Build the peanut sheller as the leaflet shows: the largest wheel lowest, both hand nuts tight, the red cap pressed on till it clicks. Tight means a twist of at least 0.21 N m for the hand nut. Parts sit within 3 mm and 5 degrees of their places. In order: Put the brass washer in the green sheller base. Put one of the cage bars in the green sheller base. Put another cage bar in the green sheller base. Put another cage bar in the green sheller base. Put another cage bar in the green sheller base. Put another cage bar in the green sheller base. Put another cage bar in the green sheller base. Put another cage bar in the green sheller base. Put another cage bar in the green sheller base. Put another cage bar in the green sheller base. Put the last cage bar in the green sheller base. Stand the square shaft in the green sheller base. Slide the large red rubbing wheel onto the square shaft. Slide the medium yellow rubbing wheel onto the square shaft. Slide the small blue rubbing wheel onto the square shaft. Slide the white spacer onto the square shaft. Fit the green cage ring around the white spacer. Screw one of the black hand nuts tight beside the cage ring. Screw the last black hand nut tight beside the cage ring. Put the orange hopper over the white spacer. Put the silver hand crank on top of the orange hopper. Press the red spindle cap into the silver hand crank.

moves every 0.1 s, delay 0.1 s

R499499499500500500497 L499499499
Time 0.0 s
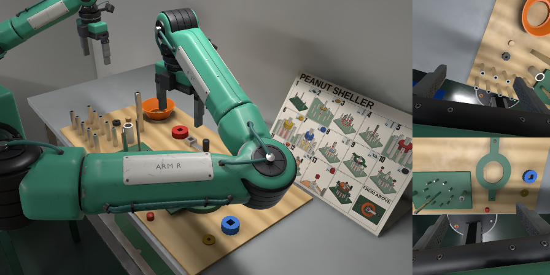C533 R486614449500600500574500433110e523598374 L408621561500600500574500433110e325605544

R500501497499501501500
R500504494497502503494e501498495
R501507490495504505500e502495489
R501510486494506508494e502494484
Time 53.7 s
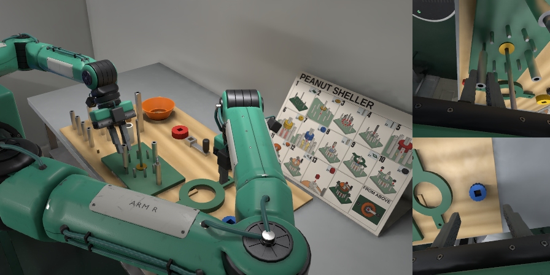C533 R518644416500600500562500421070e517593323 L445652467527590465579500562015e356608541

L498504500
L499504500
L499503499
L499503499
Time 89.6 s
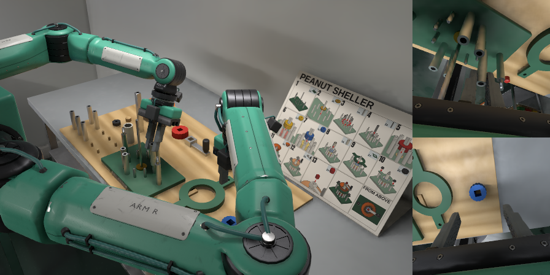C533 R518644416500600500562500421070e517594323 L464650467475590464583500444014e392594525

L498502500
L499501500
L499501500
L498501499
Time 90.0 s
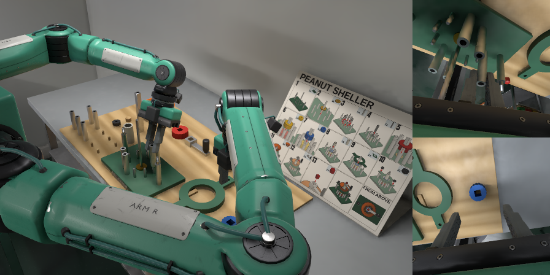C533 R518644416500600500562500421070e517594323 L464651467475590464583500444014e392595525

L498502499
L498503499
L498504500
L498504500
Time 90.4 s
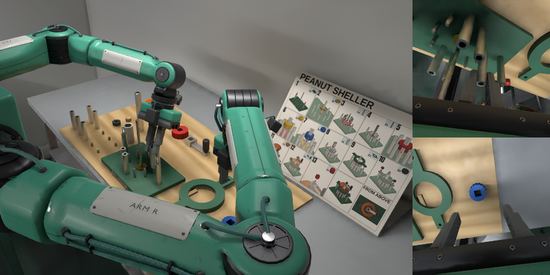C533 R518644416500600500562500421070e517594323 L463653467475590464583500444014e392596525

L498504500
L499505500
L499505500
L499505500
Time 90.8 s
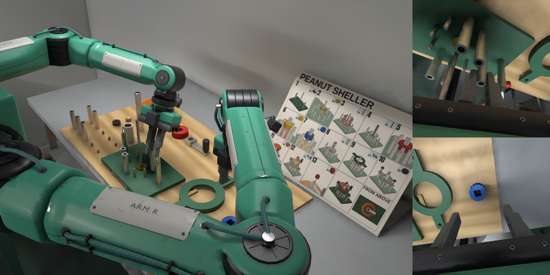C533 R518644416500600500562500421070e517594323 L463655467475590464583500444014e392597525

L499504500
L499504500
L499502500
L499501500
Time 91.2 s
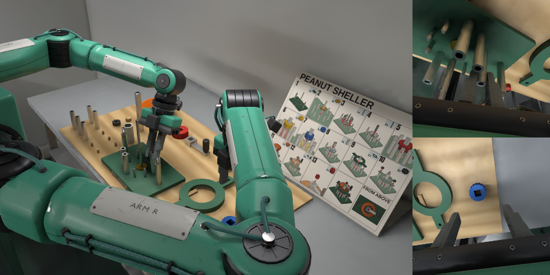C533 R518644416500600500562500421070e517594323 L463657467475590464583500444014e392598525

hold
L498501500
hold
hold
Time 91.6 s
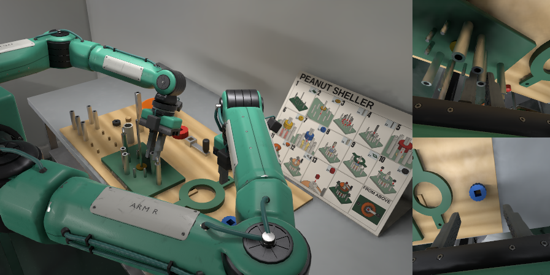C533 R518644416500600500562500421070e517594323 L463658467475590464583500444014e392599524

hold
L499499500500500500515
L499499500500500500511
hold
L498499499
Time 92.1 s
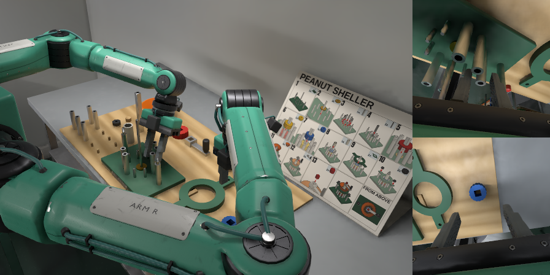C533 R518644416500600500562500421070e517594323 L463658467475590464583500444025e392599524

L498494499
L499484500
L499472501
L498463501e500480501
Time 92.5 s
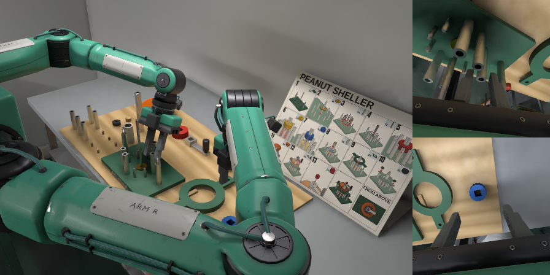C533 R518644416500600500562500421070e517594323 L463655467475590464583500444025e392598525

L497458500
L499455500
L498458502
L497459502
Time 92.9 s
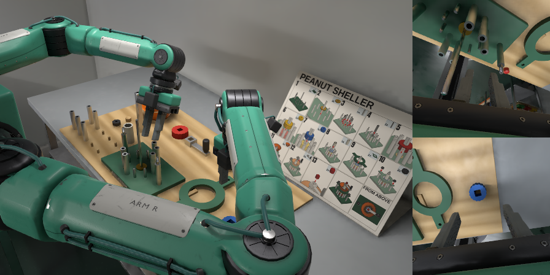C533 R518644416500600500562500421070e517593323 L463638467475590464583500444025e391589525

L491468506e493483503
L482481514
L473494521500500500504
L468503525
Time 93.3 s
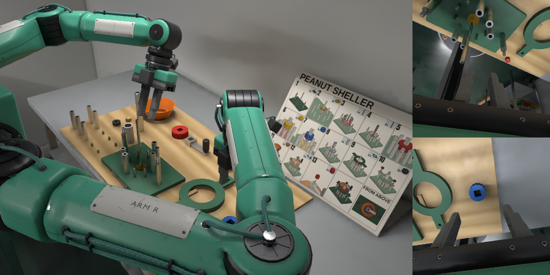C533 R518644416500600500562500421070e517593323 L460625470476590464583500444025e387582527

L466507526e466505519
L465507525
L465506524
L465507525
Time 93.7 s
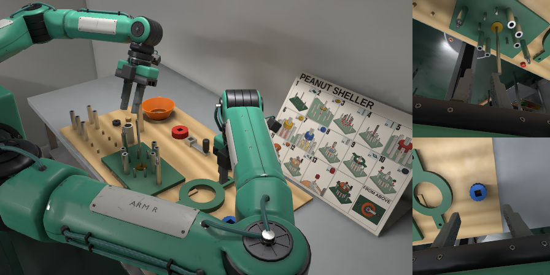C533 R518644416500600500562500421070e517593323 L448627480476590464583500444029e373583535

L465508526e463505513
L464507527
L464506527
L465506525
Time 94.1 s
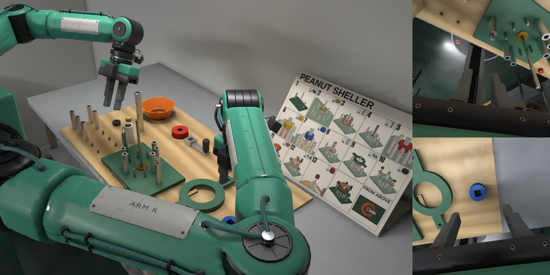C533 R518644416500600500562500421070e517593323 L432631493476590464583500444029e356586541

L465507525500500500504
L465508526e464504504
L465507528
L465506528
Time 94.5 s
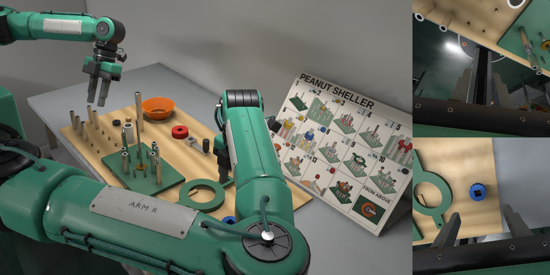C533 R518644416500600500562500421070e517593322 L419634503476590464583500444033e339588544

L467510524
L472516520
L480524513
L488534505500500501503e492511499
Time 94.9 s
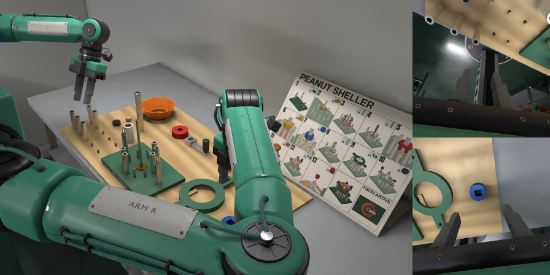C533 R518643416500600500562500421070e517593323 L404639515476590464583500444033e324591545

L495535500
L498528500500500500496
L499519500
L499511499
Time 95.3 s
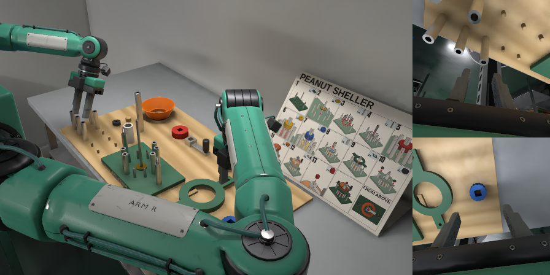C533 R518643416500600500562500421070e517593323 L401652516475590463583500444036e321596544

L499507499
L499507499
L500507500
L500507500
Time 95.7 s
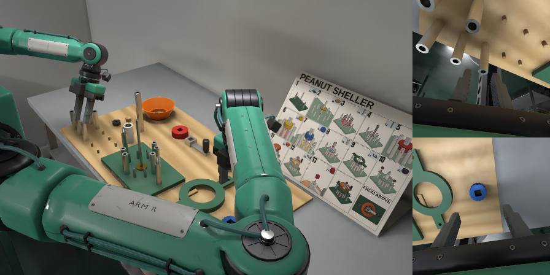C533 R518643416500600500562500421070e517593323 L401657516475590463583500444032e322598544

L500506500500500500496
L499505500
L499504500
L498503500
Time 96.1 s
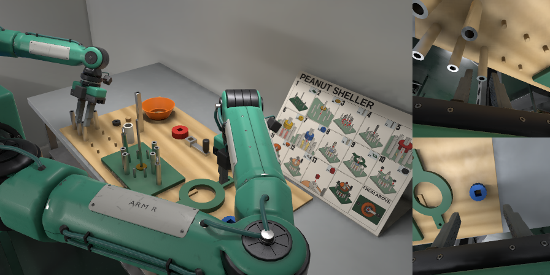C533 R518643416500600500562500421070e517593323 L401660517475590463583500444028e322599544

L498503500
L499504500
hold
L499501499
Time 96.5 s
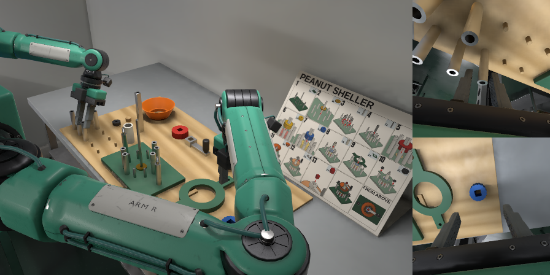C533 R518643416500600500562500421070e517593323 L401662517475590463583500444028e322600544

L499500499501500499496
hold
L499499500500500500496
hold
